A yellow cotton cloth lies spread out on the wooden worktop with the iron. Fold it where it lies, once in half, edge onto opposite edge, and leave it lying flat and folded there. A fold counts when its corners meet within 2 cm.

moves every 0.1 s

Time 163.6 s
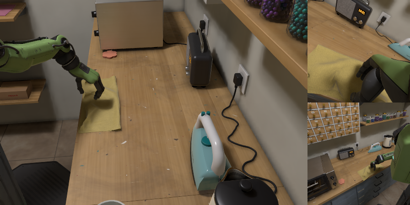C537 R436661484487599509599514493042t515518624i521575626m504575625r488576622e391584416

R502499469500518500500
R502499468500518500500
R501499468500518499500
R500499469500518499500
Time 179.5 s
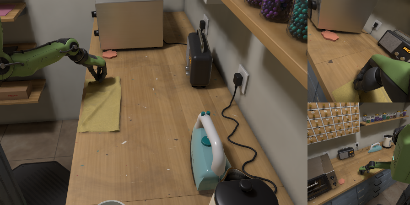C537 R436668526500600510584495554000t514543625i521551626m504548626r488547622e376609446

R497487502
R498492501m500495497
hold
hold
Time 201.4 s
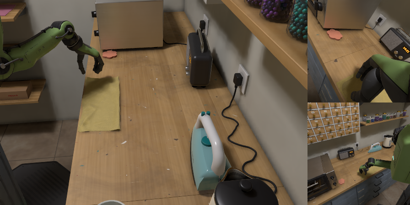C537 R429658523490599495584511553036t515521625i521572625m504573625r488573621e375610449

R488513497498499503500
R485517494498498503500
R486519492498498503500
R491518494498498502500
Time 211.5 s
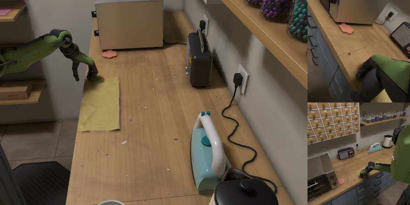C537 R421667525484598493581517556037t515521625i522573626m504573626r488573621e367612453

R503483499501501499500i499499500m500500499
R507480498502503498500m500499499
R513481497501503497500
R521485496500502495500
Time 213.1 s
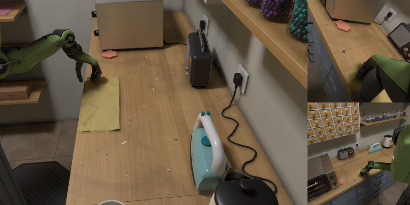C537 R425668522487599489581517557036t515521625i521572626m504573625r488573621e372611452

R499504501500500501500
R498502501
R497500502
R496500503501500501500
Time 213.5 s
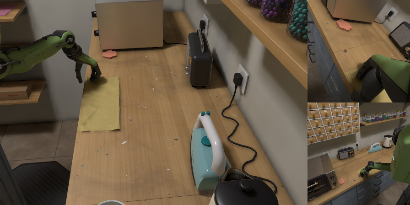C537 R424669523486598489580518557036t515521625i521572626m504573625r488573621e371611452

R496500504
R496500503502501501500
R497500503
R498500502
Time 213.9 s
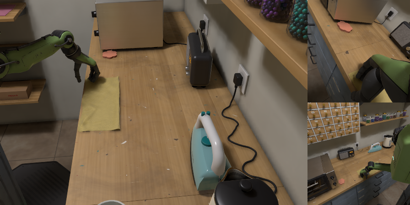C537 R423669524485598491581517556036t515521625i521572626m504573625r488573621e369612453

R499500501
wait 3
R499501501
R498501501
R498500502501500500500
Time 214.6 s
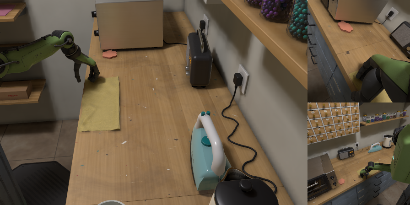C537 R423669524485598491581517556036t515521625i521572626m504573625r488573621e369612453

R497500502
R497500502
hold
hold
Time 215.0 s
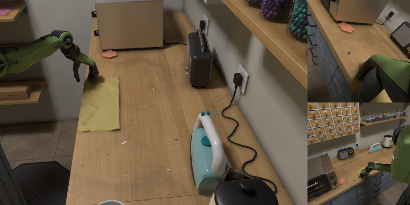C537 R422669525484598492581517557036t515521625i521572626m504573625r488573621e368612454

R500500501500500500500
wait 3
R500499500500498499500t500503500i500498500m500499500r500493500
R501499500501496497500t501508498i500495499m500498499
R501499500501493495500t500501500i500499500m500499500r500496500
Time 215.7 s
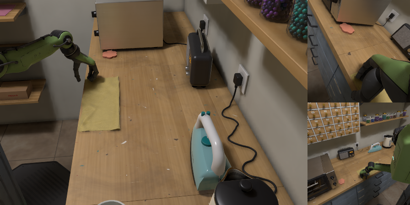C537 R422669525487599493579515559031t515524624i520570625m504572625r488567622e368612453

R501500500501489493500t500504500i500497500m500498500r500498500
R501500501501487491500t500500501m500498500
R501501501501487491500t500504500i501495500m500495500r500497500
R501501501501487490500t500504500i501496500m500495500
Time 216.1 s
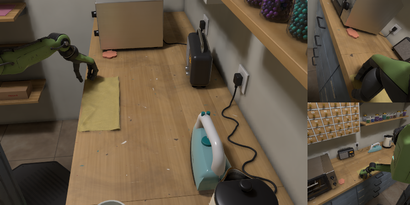C537 R423669525500600493569506572025t515527624i521566625m504569625r488565622e366611451

R500501501501487490500t500505500i500495500m500495500r500496500
R500501500502489491500t500504500m500495500
R500501500502491492500t500501500i500499500m500499500r500496500
R500501500502492493500t500505499i500496499m500499500r500495500
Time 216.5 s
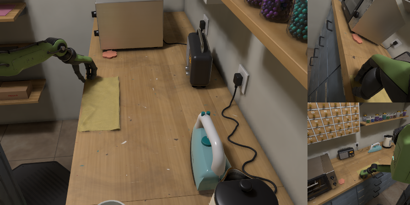C537 R424669526515599496556495583015t515532624i521562625m504563625r488561622e363609448

R499502500502493493500t500502500i500498500
R499501500503496495500t500505498i500497499m500498499
R500501500503499497500t500498500i500501500m500498500r500504500
R500501500502500499500
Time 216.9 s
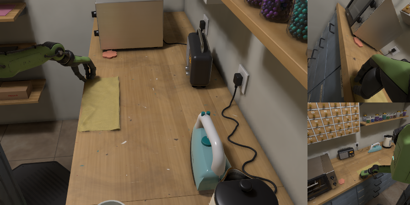C537 R424670526523597501550488586010t516536623i521559625m504562625r488558622e362608446

Ri500502501
Rt500501500i500499500r500496500
Rt500506498i500496499m500499499
Rt500506499
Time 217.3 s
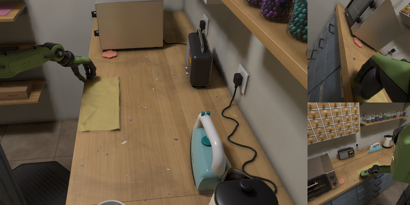C537 R424670526523597501550487586010t515535623i521559625m504561625r488558622e362608446

R500501500501500500500r500498500
R500503500t500495502i500504501m500501501r500505500
R500503500501500500500i500504501
R500502500500499499500t500492502i500505501m500503501r500506500
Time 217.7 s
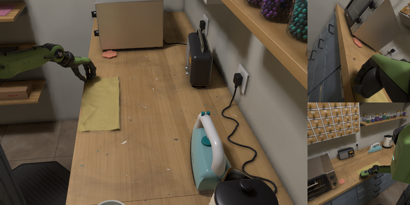C537 R424670526523597503550486585008t515538623i521560625m504561625r488560622e362608445

R499503500498496497500t500491501m500502500
R498503501496492494500t500488501i500504500m500503500r500504500
R498503501495491493500t500487502
R498503501496492493500t500487502
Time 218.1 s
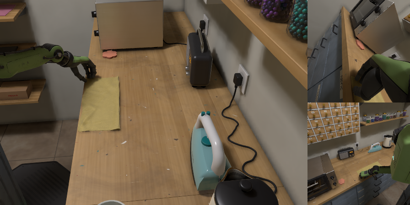C537 R424670527530595501541486590016t515533623i521564625m504564625r488565622e360608446

R498503500498495496500t500488502
Rt500488502
hold
Rt501493502r500497500
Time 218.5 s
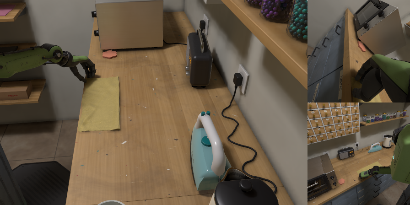C537 R424670528534594501537486592020t514529624i521565625m504565625r488566622e359608447

R500503498499500500500t501502500i500497499m500498499r500494500
R500499498t502507499i500495499m500497499
R500495499t502508498i500495499
R501491499503503502500m500498500r500498500
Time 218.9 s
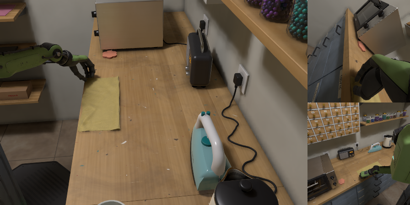C537 R424669527533594501537486592009t516536622i521560624m504562624r488560622e359608446

R501492498506507505500t500502500r500498500
R501495497505509507500t500502500i500498500m500498500
R502499497502509508500t499494502i500503501m500501501
R502504499498506506500t500499500i500500501m500499500r500498500
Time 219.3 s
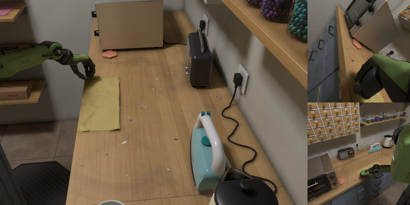C537 R424667526524597502549486586010t515535623i521560625m504561625r488558622e361607444

R501507501496502504500t499497501i500502500m500501500
R500507502496500502500t500503499i500498499m500499499r500499500
R500506501497500501500t500507499i500496499m500498500
R500504500498500501500t501508498
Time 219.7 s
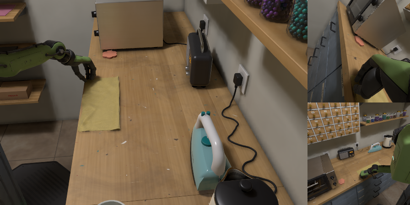C537 R424670526520598497550492586004t515539622i521558624m504560625r488557622e362609447

R501502500m500498500
R501501501499500500500t500499501i500500501r500499500
Rt499495502i500502501r500498500
hold
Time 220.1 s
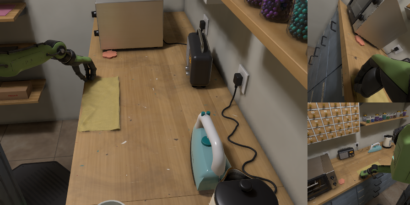C537 R424670526520598496550493586003t515539623i521556624m504558625r488555622e363609448

Rt500498501i500501501r500498500
hold
R500499500500501501500t500503499i500499500m500499500
R500498500499502502500t500505499i500498499m500498500r500499500
R500496502499504504500t500504499
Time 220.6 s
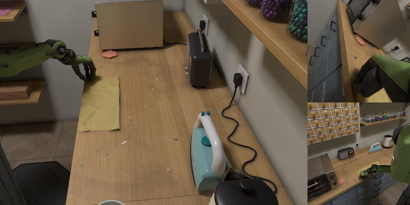C537 R424670526518598495551495586000t515541623i521555625m504557625r488554622e363609448

R501494504499506506500t500501500i500499500
R501495505499507506500t500501500i500499500m500499500r500499500
R500496505499506506500t500499502i500498501m500497501r500495500
R500498503499504504500m500497501
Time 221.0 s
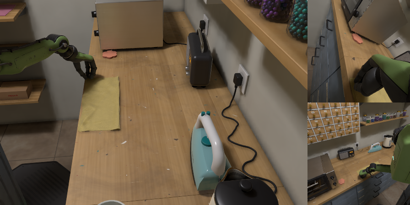C537 R424668528509599493559501581000t515542623i521555625m504555625r488552622e365611451

R500499501t500501501i500497500m500496500r500495500
Rt500502499i500498499m500499499r500502500
Rt501507498i500496499m500498499
Rt501511496i499494498m500498499r500503500
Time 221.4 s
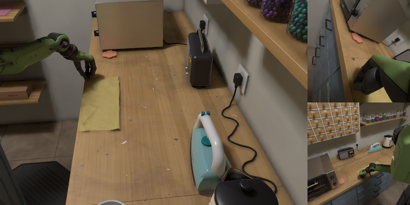C537 R424668528508599492560502580000t515542624i521553625m504552625r488550622e365611452

Rt501507498i499495499
R500499500500501500500t500502499i500497499m500500501
R501496500501504502500t501500500i500499499m500501500r500502500
R502493500501508505500t500497500i500501499m500503500r500504500
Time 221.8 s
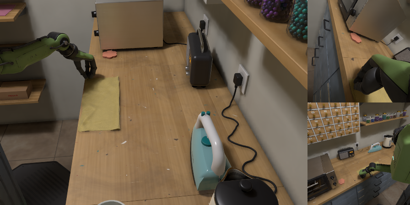C537 R424667528505600493563502577000t515542624i521553625m504552625r488552622e365611452

R505491499501511506500t500492500i500507500m500508500r500508500
R508490498500513507500t500494500i500504500m500505500r500505500
R510490498500514507500t500491501i500507501m500507501r500508500
R511492497500514506500t500495500i500504500r500505500
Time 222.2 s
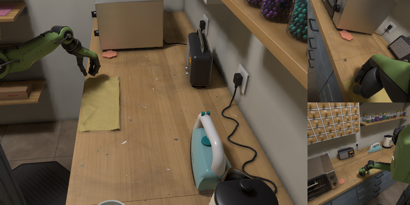C537 R427663527494600493577509564011t515534624i521560626m504560625r488561622e370612453

R511494497499511504500t500493500i500506500m500506500r500507500
R509496497499508503500r500504500
R506498498i500503500m500503500
R502499499
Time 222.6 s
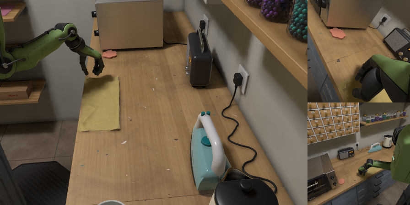C537 R430661526490599493582512555021t515529624i521565625m504565625r488566622e375612453

R500499500500500500500
hold
R500501500500499500500
R499503498498495499500
R497505495496491498500
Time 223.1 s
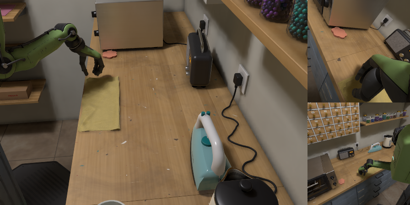C537 R430662525492599491580512559022t515528624i521565625m504565625r488566622e375612453

R496507494495489497500
R496507495495489497500
R496507495496490497500
R496507495497490497500
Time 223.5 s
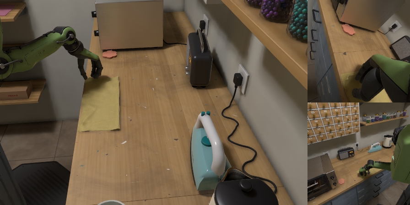C537 R428665523498599483570513570022t515528624i521565625m504565625r488566622e373611452

R496508496498491497500
R496508496498491496500
R496507497498490496500
R496506499498490496500
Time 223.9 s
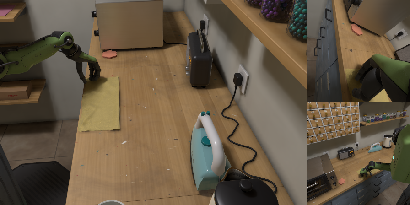C537 R427668521506598480560512579022t515528624i521565625m504565625r488566622e370611450

R497505501499491497500
R497503503500493497500
R496501505501494497500
R495501505501494497500
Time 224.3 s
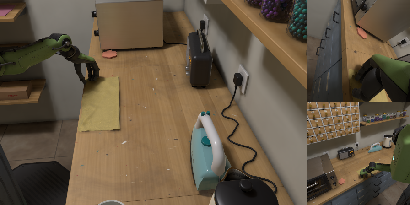C537 R426669523513597482552509585022t515528624i521565625m504565625r488566622e368611450

R496500505501494496500
R496500505502494496500
R496500505502494496500
R497501504501494496500
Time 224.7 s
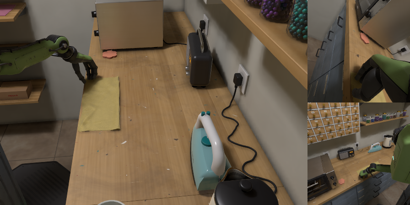C537 R425669525520597485544504590022t515528624i521565625m504565625r488566622e365610450

R498501503501494496500
R498501503501495496500
hold
R499500501
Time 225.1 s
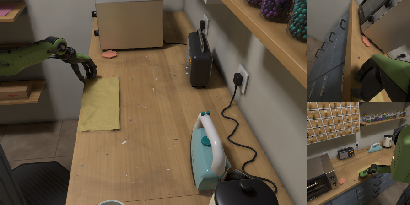C537 R424670526525596487539502592022t515528624i521565625m504565625r488566622e363610450

hold
hold
R500501500501498498500
R499502499502497496500
R499503499503498496500
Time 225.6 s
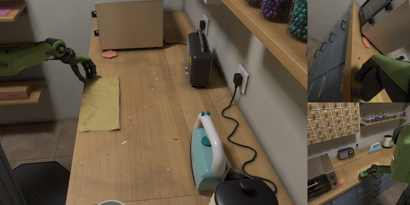C537 R424670526529595490537498593022t515528624i521565625m504565625r488566622e362610449

R499503499502498498500t500498500i500503500m500502500r500502500
R499502501499497497500
R499502502498495496500t500496501i501506501m500503500r500504500
R499502503498494495500t500497500i501506501
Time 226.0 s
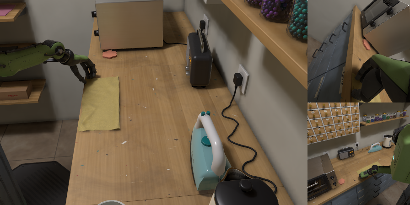C537 R424670526534594492531497595026t514525624i521566625m504568625r488569622e361609449

R499502502498494496500i501507501
R499502501498496498500t501499500m500501500
R500502501i501506501
hold
hold
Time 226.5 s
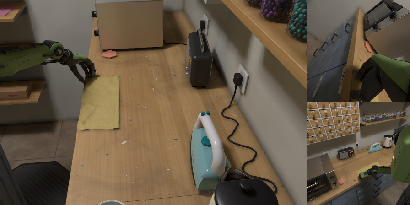C537 R424670527538592492527497596030t515524624i521568625m504569625r488570622e359609449

R500502500500500500500i501506501
hold
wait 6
Ri501504502
hold
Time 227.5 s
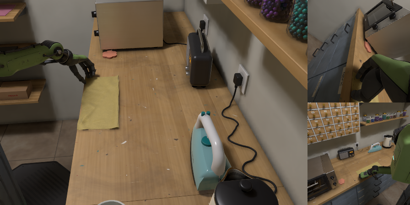C537 R424670527538592493527496596030t515524625i521569626m504569625r488570622e359609449

hold
hold
hold
Ri500504500
R501503500
hold
hold
hold
hold
hold
hold
hold
Ri501504501
hold
Ri501504500
hold
hold
Ri501503501
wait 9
Ri500503501
hold
hold
R501499500i501503501
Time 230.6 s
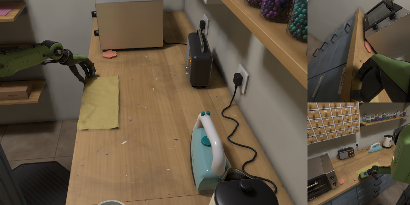C537 R424670527538592493527497596030t515524624i521569625m504569625r488570622e359609449

R501497499498500501500
R501495500499503504500
R502493501500507507500i500498499
R502493501500509508500i499497499
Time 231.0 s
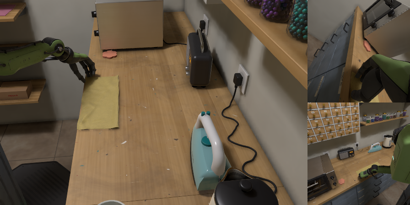C537 R424668527533594490532499595031t515524624i522571626m504569625r488570622e361610450

R501494500500509508500
R502495500501510507500
R502496500502510507500
R502497500502511507500
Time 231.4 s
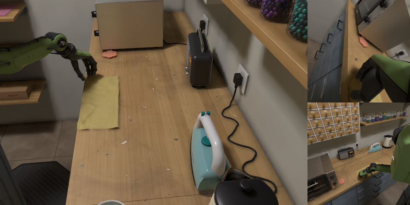C537 R424666527520597487545502589030t515524625i521569625m504569625r488570622e363610451

R502497500502511507500
R502497500501511507500
R502496500501511507500
R503496500502511506500
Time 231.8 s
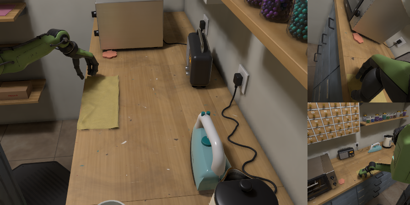C537 R424665527508599487559506581030t515524625i521569625m504569625r488570622e366611452

R504497500502511505500
R504497500501511505500
R504496500501511505500
R504496500502511505500
